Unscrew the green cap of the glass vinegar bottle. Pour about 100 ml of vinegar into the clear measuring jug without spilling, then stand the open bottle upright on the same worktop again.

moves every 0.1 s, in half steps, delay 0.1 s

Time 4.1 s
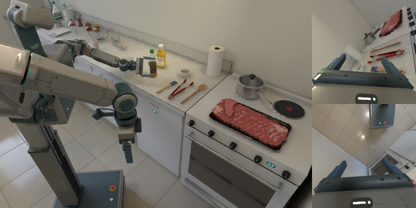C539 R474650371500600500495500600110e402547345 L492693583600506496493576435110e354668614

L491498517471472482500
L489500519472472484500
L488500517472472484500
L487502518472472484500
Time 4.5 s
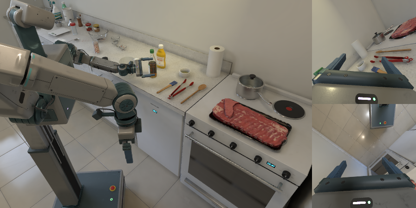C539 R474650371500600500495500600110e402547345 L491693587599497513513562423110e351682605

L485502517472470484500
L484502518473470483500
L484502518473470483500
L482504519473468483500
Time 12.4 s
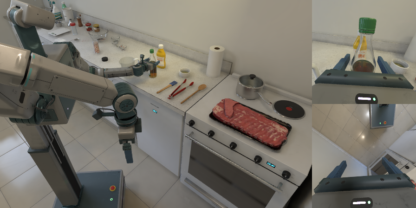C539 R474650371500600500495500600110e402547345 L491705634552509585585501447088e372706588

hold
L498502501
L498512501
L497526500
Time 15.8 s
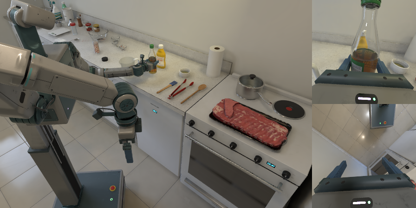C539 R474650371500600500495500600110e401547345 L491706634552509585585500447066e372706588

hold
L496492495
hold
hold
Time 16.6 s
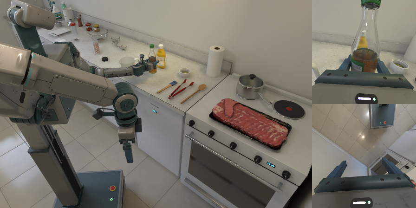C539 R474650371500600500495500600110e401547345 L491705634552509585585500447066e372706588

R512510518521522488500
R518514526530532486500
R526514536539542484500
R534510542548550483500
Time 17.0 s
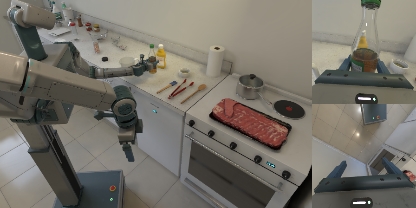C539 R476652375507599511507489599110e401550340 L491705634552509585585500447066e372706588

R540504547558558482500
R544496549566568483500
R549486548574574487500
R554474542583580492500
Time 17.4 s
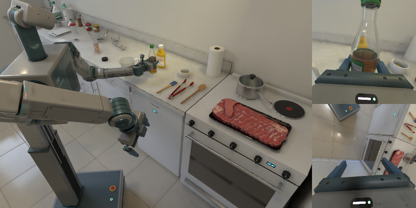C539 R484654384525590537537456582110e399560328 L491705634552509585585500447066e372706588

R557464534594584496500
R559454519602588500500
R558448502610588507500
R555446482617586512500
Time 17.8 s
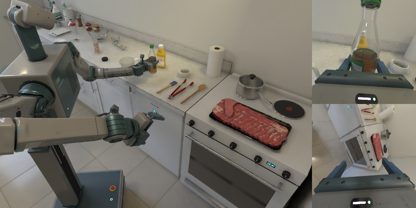C539 R495649391553561559563425521110e396577314 L491705634552509585585500447066e372706588

R548450461622584515500
R541458442626582517500
R532468428627578519500
R522484416629572517500
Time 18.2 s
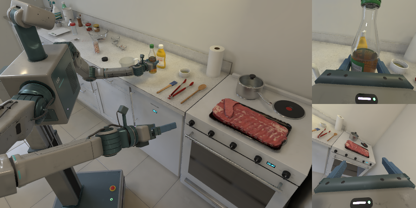C539 R505640386581523554557449436110e391600303 L491705634552509585585500447066e372706588

R512498409628568516500e478642476
R502516406625564516500e476644486
R490530408619558515500e482634497 Le503502498
R483540414611554511500e483626501
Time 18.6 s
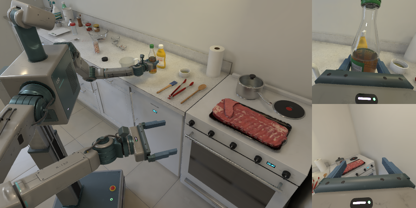C539 R509639371597502523523522405110e388626298 L491705634552509585585500447066e372706589

R476550422603552510500
R471558431593548508500
R467558442585544507500
R465554453572538504500
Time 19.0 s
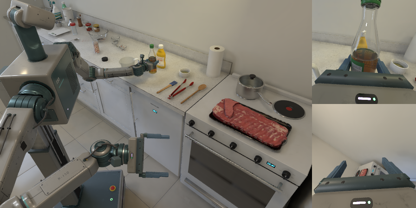C539 R506648357600504492492577437110e385648299 L491705634552509585585500447066e372706588

R469550464561532505500
R472542474548526503500
R477532480535522503500
R482522487524516501500
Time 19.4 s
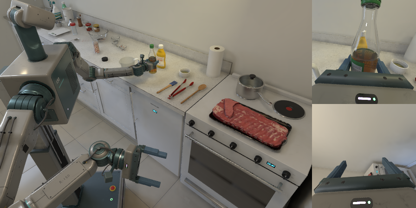C539 R501658351596514475480595475110e383658302 L491705634552509585585500447066e372706588

R488510492514508502500
hold
hold
hold
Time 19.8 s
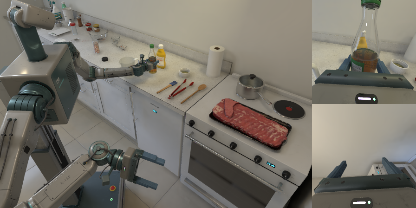C539 R499661349594518470478597488110e383664303 L491705634552509585585500447066e372706588

hold
R496498495
R498498494502500499460
R501496494506502498460
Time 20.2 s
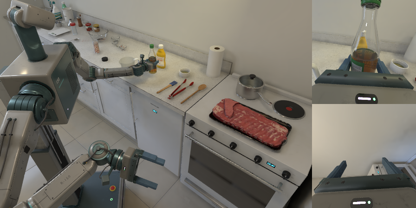C539 R499661349594518470478597488110e383663303 L491705634552509585585500447066e372706588

R507496492513504494460
R513494490524506491500
R520492487531510488460 L502490493502502499500
R522492485538512487480 L509482485503504498500
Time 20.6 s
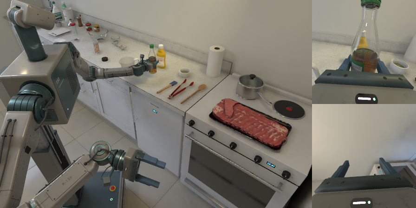C539 R501661348594517469480598495082e384668305 L491705634552509585585500447066e372706588

R523492487540512486500 L526470469506510495500
R524492486541514488500 L544456447509518493500
R523492487541514488500 L561448426513524490500
R523494487541514488500 L573444411513526487500
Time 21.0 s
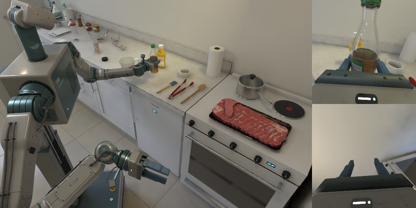C539 R506659346592518466488597520062e388680311 L495702629557505582582500443066e374708586

R524494488541514490500 L578448402513524487500
R524494491541516490500 L580454398512524486500
R525494493542516492500 L579464394510524487500
R524496498542516492500 L579472391511524488500
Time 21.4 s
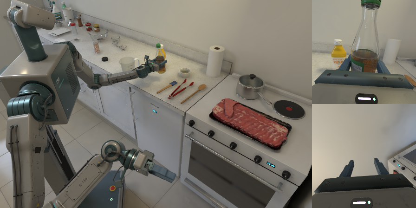C539 R511659345590521463497589545062e396689319 L509694613569494573573499431066e383716574

R524494498541516493500 L576476391510522490500
R524494501541516493500 L575480389508524491500
R527494504542516495500 L573484386507524492500
R527496509543516496500 L571488384507526492500
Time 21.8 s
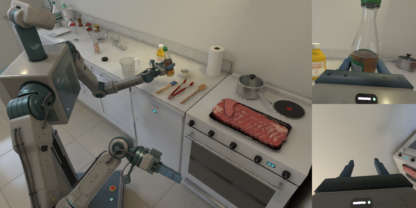C539 R516658345588528460506575566062e406697328 L524690594577485562562499422066e394722558

R528496513542516498500 L570490383507528492500
R528496516543516499500 L569490381507530492500
R530498522541516500500 L566492378508534494500
R531498526542516502500 L564494378508538494500
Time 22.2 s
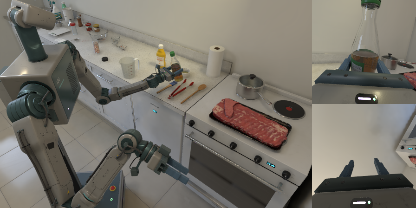C539 R522658347584537460515555582062e418701339 L537689574585479548549500413066e403724542

R533498532542516502500 L561496377506540495500
R536496535541514503500 L556496378506542495500
R538496541542514505500 L552496382506544498500
R539496548542514508500 L544496388507546499500
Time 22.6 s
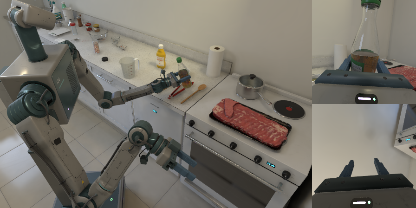C539 R529659352580548464523532592062e431702351 L549689552593475526528503404066e409724532

R539496556542514508500 L539498395506546501500
R543496563542514510500 L534500399507546502500
R545498569540512512500 L533504397507546505500
R547498578540512514500 L533504394506546508500
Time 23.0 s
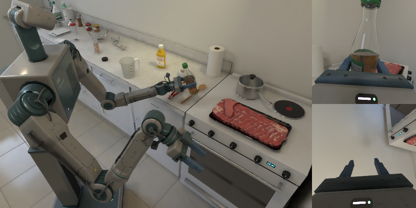C539 R538659363573563472531506595062e448697369 L558690530597474495497507400066e417721527

R549498587539512517500 L533508387506544511500
R549496597539512520500 L531508378509542511500
R548496605537512521500 L529514372510540513500
R547494613536510523500 L526516369510540513500
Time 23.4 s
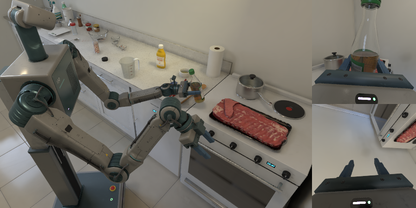C539 R546659376565574482538489592062e457691381 L564692512594480472473510404066e423718523

R546496619533508525500 L523520369508538514500
R542494623528508526500 L521524369511536514500
R537496627526508526500 L518530368512534516500
R530496627521506527500 L515534371514532514500
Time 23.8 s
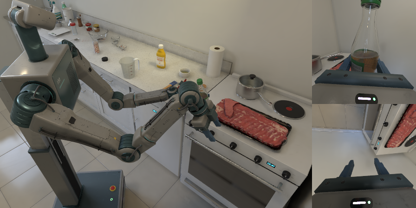C539 R556660397551586495546477586062e466680397 L569697489586490450451513414066e431712515

R525496628518506526500 L509534380514530514500
R521494629516506526500 L503532395513526513500
R515496631513506526500 L499524419510522510500
R509496631510504525500 L496516444506516508500
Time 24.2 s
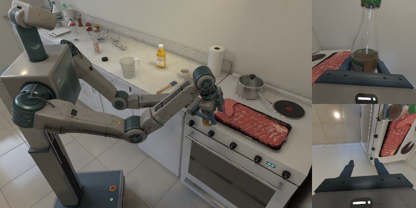C539 R562660420536593504554475580062e472666412 L572704468576502435435515425066e439705507

R502496631507504525500 L495506468504510505500
R497496631506504523500
R492498621503504520500
R488498607502504516500 L494494499
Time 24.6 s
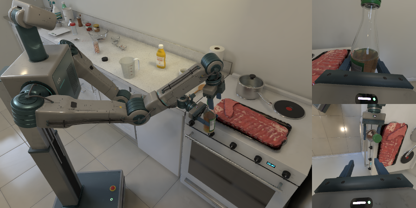C539 R564660443520598508560481578062e474651424 L573707460570507429429515431066e443701505

R488498581503504510500
R488498556502504506500
R491498530502502503500
hold
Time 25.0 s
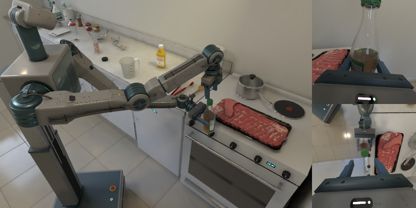C539 R563661460512599509564486576062e474640431 L573708460570507429429515431066e443701505

hold
hold
hold
hold
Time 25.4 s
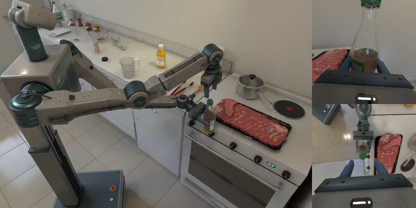C539 R563661462511599509564486576062e474638432 L573708460570507429429515431066e443701505

R492494499
R489492499 L494492502
R488490497
hold
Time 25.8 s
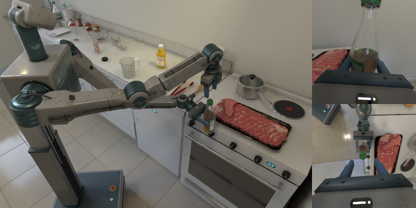C539 R562660462512599509564485576062e474639432 L573708460570507429429515431066e443701505

hold
hold
R493502498501516502493
R494508499502534503500
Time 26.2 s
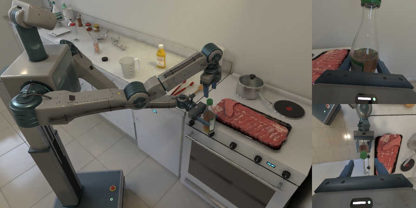C539 R562660461512599509564485576062e474639432 L572708460570507429429515431066e443701505

R494514499507554505500
R494518499508568507500
R493524498511582507500
R495528497512596508500
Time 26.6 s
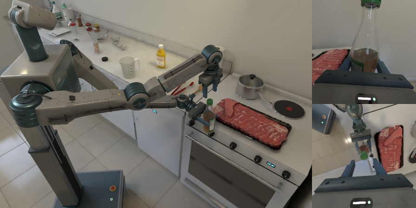C539 R562663461511599509583486554055e474641432 L572708460570507429429515431066e443701505

R496532498512608508500
R497534500513616510500
R497534502513616510500
R497530502513610510500
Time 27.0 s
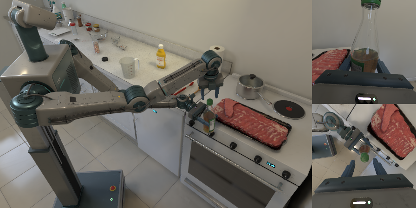C539 R562669461511599509599489493055e473645432 L573708460570507429429515431066e443701505

R496526501512598508500
R496522501511584507500
R496518501507568505500
R496512501505554503460
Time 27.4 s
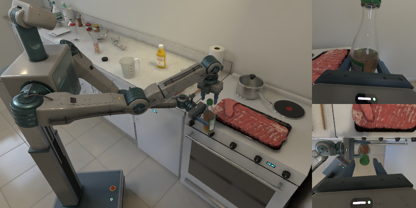C539 R563675462511599509576498435055e473647432 L573708460570507429429515431066e443701505

R494506499504534502460
R494500499503516500460
hold
hold
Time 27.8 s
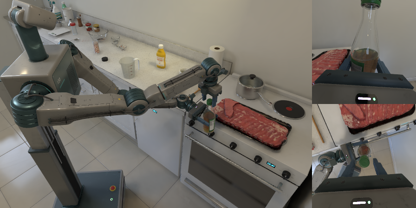C539 R563677462511599509558501418055e472649432 L573708460570507429429515431066e443701505

R493496498500500500460
hold
hold
hold
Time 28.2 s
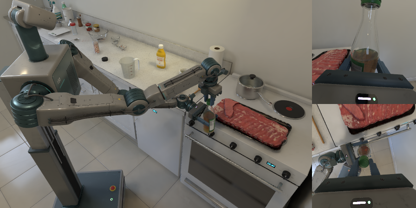C539 R563677462511599509557501418030e472648432 L572708460570507429429515431066e443701505

hold
R493496498499492498500
R493496498498476497500
R493496498495454497500
